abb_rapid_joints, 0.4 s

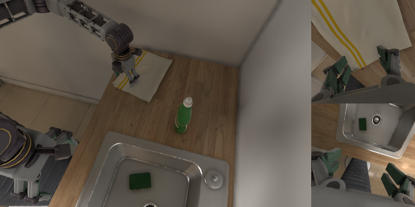R joints 100 19 -82 94 -80 100 -104, 507 33 1174, 0 0 -100, 0 -100 0, 112. L joints 46 78 -50 104 81 -89 88, 504 477 965, -2 1 -100, 91 -42 -2, 83. Torso joints 395. Camera 754 14 1625, -11 48 -87, 97 25 2
T_ROB_R: MoveAbsJ [99.9,19.4,-82.4,94.0,-79.9,100.0,-103.8], vmax, fine, tool0;
T_ROB_R: g_MoveTo 111.9;
T_ROB_L: MoveAbsJ [45.8,78.3,-50.3,103.6,81.0,-89.3,87.5], vmax, fine, tool0;
T_ROB_L: g_MoveTo 82.6;
Set_torso [394.9];

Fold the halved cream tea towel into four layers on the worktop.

T_ROB_R: g_MoveTo 112.0;
T_ROB_L: MoveAbsJ [46.2,77.5,-50.1,103.9,80.4,-89.7,72.4], vmax, fine, tool0;
T_ROB_L: g_MoveTo 70.3;
